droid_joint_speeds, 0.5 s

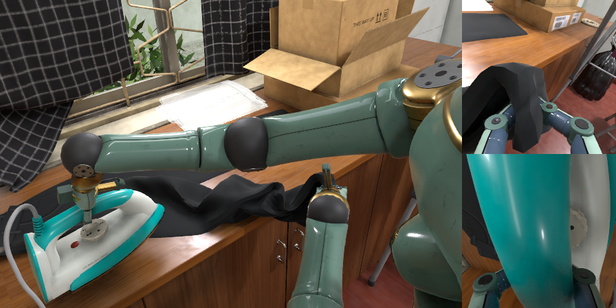R joints 69 18 -47 50 32 -80 -110, 597 -194 912, 38 -16 -91, -58 73 -37, 0, tips 0 -4 93, 0 0 92. L joints 41 -19 -95 78 -141 25 -81, 140 -357 876, -15 -91 -38, -98 10 16, 0, tips 0 -2 94, 0 -6 99. Torso joints 384. Camera 233 253 1357, 15 -82 -55, -99 -14 -6

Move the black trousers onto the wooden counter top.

[0.03, -0.17, -0.05, -0.26, -0.25, 0.00, 0.53, 1.00, 0.000, 0.000, 0.000, 0.000, 0.000, 0.000, 0.00, 0.00, 0.00, 0.00, 0.00, 0.00, 0.00, 1.00, 0.000, 0.000, 0.000, 0.000, 0.000, 0.000, 0.000]
